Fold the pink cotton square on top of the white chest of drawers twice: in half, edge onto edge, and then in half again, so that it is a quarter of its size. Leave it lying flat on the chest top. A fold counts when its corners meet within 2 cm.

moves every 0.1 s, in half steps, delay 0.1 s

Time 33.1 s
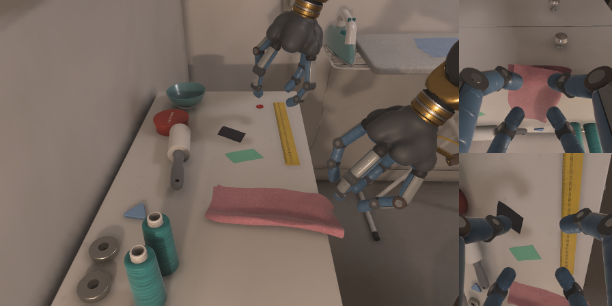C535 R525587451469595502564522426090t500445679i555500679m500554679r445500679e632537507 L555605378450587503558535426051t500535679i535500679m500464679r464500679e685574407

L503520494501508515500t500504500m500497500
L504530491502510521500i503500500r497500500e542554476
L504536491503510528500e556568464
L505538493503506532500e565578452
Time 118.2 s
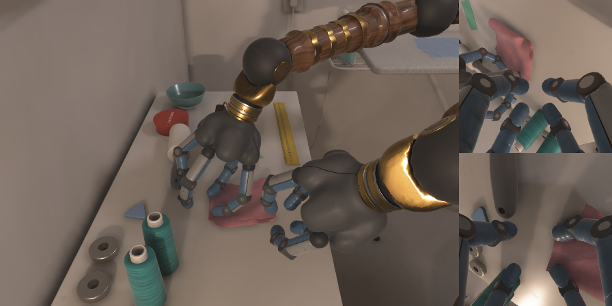C535 R484612382456587479578526443065t500456677i541500676m500540675r459500676e606544450 L522597352454574549576561479032t500526679i526500679m500474679r474500679e632547388

R505500504t500501501i498500501m500499501r502500501
R506502503t500503501i500500502m500499501r500500501
R505502502t500502500i499500501m500497500r503500500
R506502499508500503500t500500501i503500502m500501501r498500501
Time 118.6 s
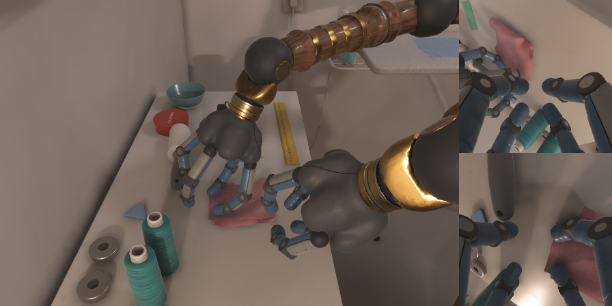C535 R485612383455587479578526443066t500457679i540500677m500542678r458500678e606544452 L522596352454574549576561479032t500526679i526500679m500474679r474500679e632547388

R504504495515500503500t500501500
R503502494513500502500i505501502
Rt500499500i508501502m500503501r497500500
R502502499i508501502m501504501
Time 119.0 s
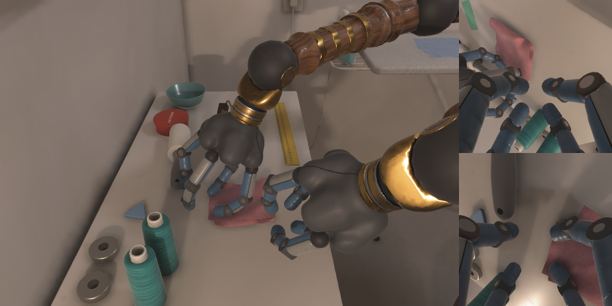C535 R485612383454588486577532445064t500457679i540499678m500541678r457500679e606543450 L522596352454574549576561479032t500526679i526500679m500474679r474500679e632547388

R501502497t500497500i510501502m501506501
R500500496t500497500i512501502m501508501r497500500
R500500496i512501502m500508501
R500502496t500497500i514501501m500509501r496500500
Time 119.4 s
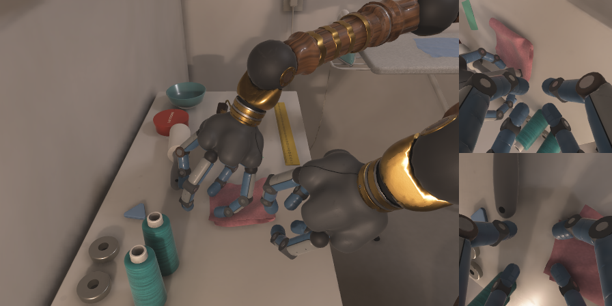C535 R485612382454588486578532445071t500454679i544500678m501545678r454500679e605543449 L522596352454574549576561479032t500526679i526500679m500474679r474500679e632548388

R502502495i513501502m500509501
R502502495t500496500i515501502m500510501r496500500
R500502496501500502500i514502502m500509501
Ri513502502m500508501
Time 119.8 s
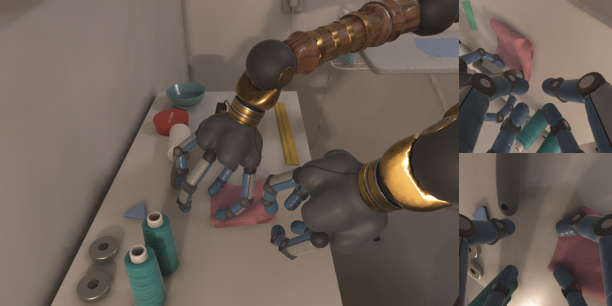C535 R484611381454588486578532445081t500450679i550500678m500551678r450500679e605542448 L522596352454574549576561479032t500526679i526500679m500474679r474500679e632548388

Ri512501502
Rm499505501
Ri510501502
Rt500498500i512501502m500506501r498500500
R504506498
R503504496t500496500i514501502m500507501r496500500
R501504497i514501502m500507501
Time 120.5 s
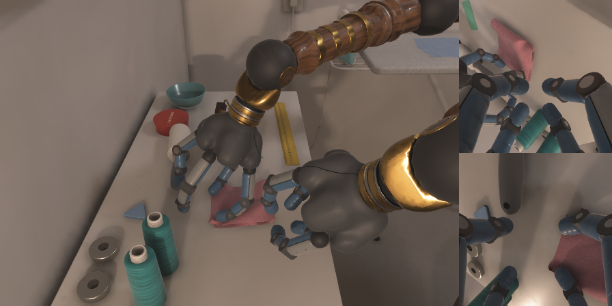C535 R484611381454588486577533446087t500448679i553500678m500554679r448500679e605542447 L522596352454574549576561479032t500526679i526500679m500474679r474500679e632548388

R501504497t500497500i515501502m500507501r497500500
R501504497t500497500i515501502m500508501r497500500
R501506497i515501502
R502506499
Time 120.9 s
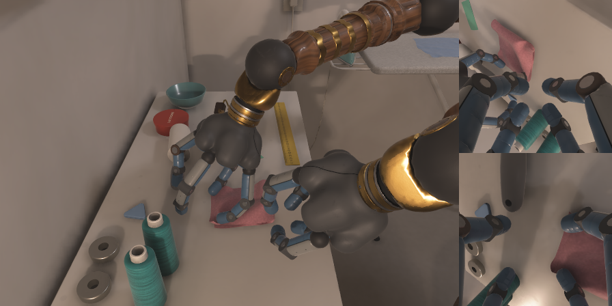C535 R484610380454588486578533446095t500444679i557500679m500558679r444500679e605542446 L522596352454574549576561479032t500526679i526500679m500474679r474500679e632548388

Rm500504501
hold
Ri512501502
Rm501502500
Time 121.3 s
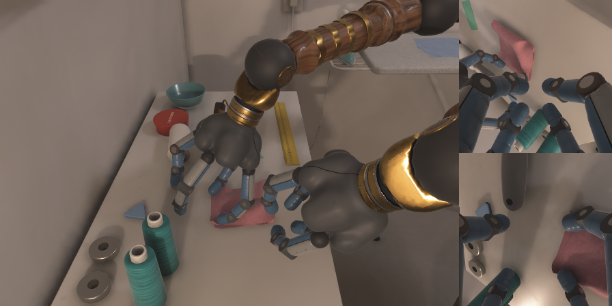C535 R484610380454588486577533446098t500443679i559500679m500560679r443500679e605542445 L522596352454574549576561479032t500526679i526500679m500474679r474500679e632548388

hold
R502506499505498502500i511502502m501501500
R503502496511498503500r499500500
R502498495512498505500
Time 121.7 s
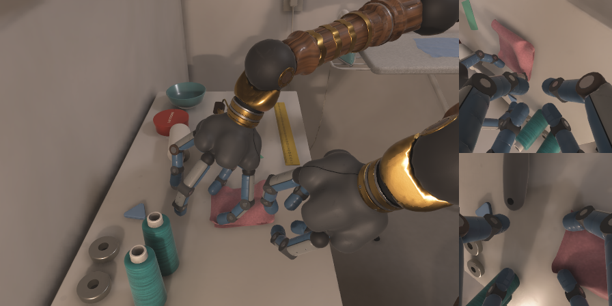C535 R483610379454588489578534447097t500443679i560500679m500559679r443500679e604541444 L522596352454574549576561479032t500526679i526500679m500474679r474500679e632548388

R503494496512496505500
R502488499i504500500
R502482499i495499499m501501501e497488490
R502476499498500501500i490499498m500499500e497486495
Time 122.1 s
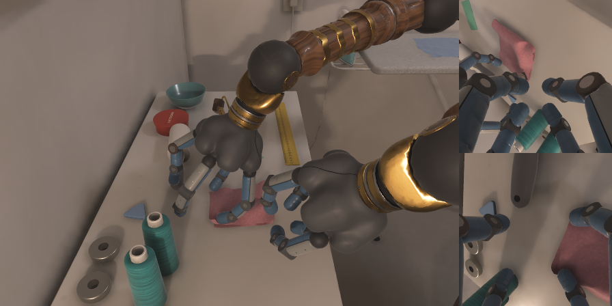C535 R483609379452587493578539451098t500443679i569501681m500560679r442500679e604539443 L521597352454574549576561479032t500526679i526500679m500474679r474500679e632548388

R503472501496500500500
R505472497i494499499m499498500
R506476490
R506480486m500499500
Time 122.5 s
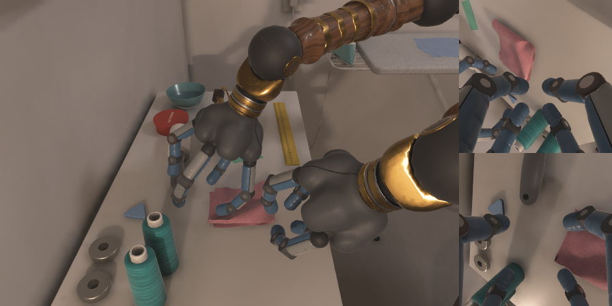C535 R484603379452587491578538450097t500443679i559500679m500559679r442500679e604536445 L522596352454574549576561479032t500526679i526500679m500474679r474500679e632548388

R507480487
R507484492
hold
hold
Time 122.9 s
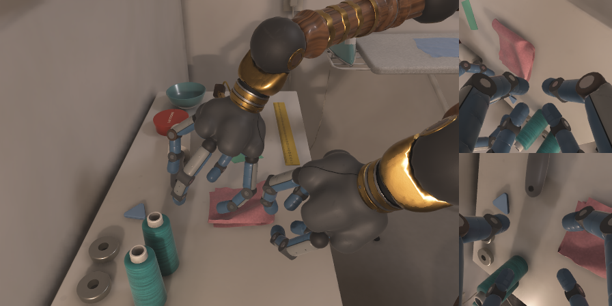C535 R484600377452587492578538450096t500443679i559500679m500558679r442500679e603535444 L522596352454574549576561479032t500526679i526500679m500474679r474500679e632548388

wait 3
R502498499
hold
hold
R514482506499502498500t500498500i501500500m500501500r498500500 L507490492t500502500i502500500m500498500r499500500
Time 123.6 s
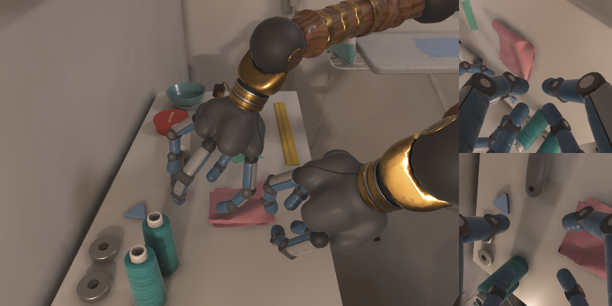C535 R484600377452587491578538450096t500443679i559500679m500558679r442500679e603535444 L522597352454574549576561479032t500526679i526500679m500474679r474500679e632548388

R528466515497504499500 L511482483t500507500i507500500m500493500r493500500
R540450524496506500500 L514474475t500513500i513500500m500487500r488500500
R549444533495508498500e507478562 L517470468t500516500i517500500m500483500r483500500
R556450543494510497500e514482570 L519468463t500518500i519500500m500481500r481500500e481486485
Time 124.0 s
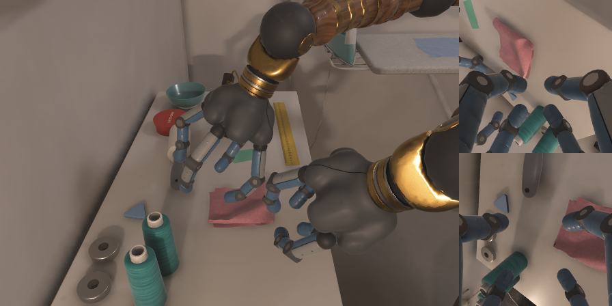C535 R489594380452587491576537447098t500441679i559500679m500559679r441500679e604533453 L523593349453574548576561479043t500532679i531500678m500469679r469500678e631547388

R560464550494512497500 L519472463t500518500i519500500m500481500r481500500e480486483
R563472555495512496500 L521476462t500517500i518500500m500482500r482500500e482492482
R563476560495512496500 L522478461e481492481
R562478562497512495500 L523478458501500497500
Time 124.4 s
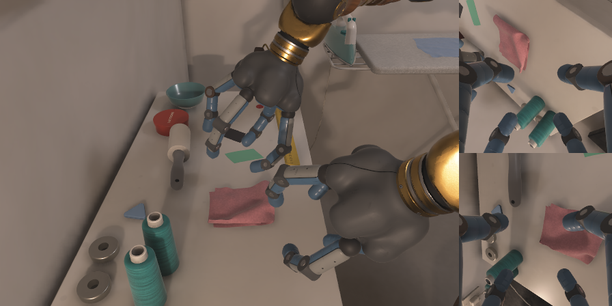C535 R502585390452587492572534439099t500441679i559500679m500559679r441500679e609530471 L527587341453574548576561479087t500554679i553500679m500447679r447500679e628544386

R564482566497514495500 L525478457500498496500
R562484567499514494500 L527480457498496492500e481476485
R560486572498514492500 L527482457498494492500e477450487
R560488575500514491500 L527484457499492489500e477444487
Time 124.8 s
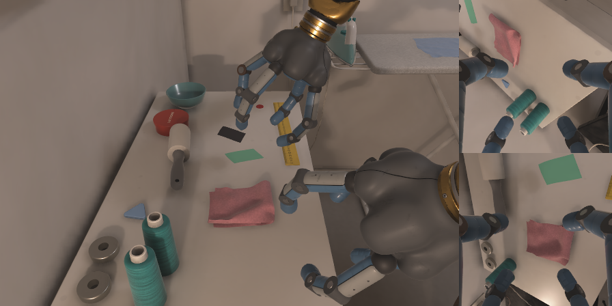C535 R516581405453588494566531431099t500441679i559500679m500559679r441500679e617531488 L533583331455576547579559481100t500560679i560500679m500440679r441500679e624541383

R561490577501514493500 L529484456498492488500e478444484
R561492577501514493500 L529486453498492488500e482438487
R556494577503514492500 L529488453497490486500e484432486
R546496562503510494500 L525492462496492488500e486436487
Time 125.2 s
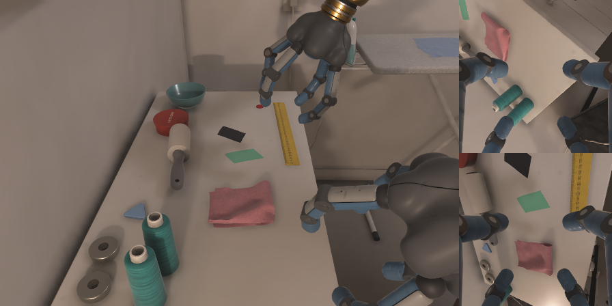C535 R529579423456590498559528424099t500441679i559500679m500559679r441500679e627531502 L539580322458580544584552485100t500560679i560500679m500440679r441500679e620527381

R532498544502508495500e511502512 L519496472497494490500e492448489
R517500525e510502511 L511498483e496474493
Re501494502
hold
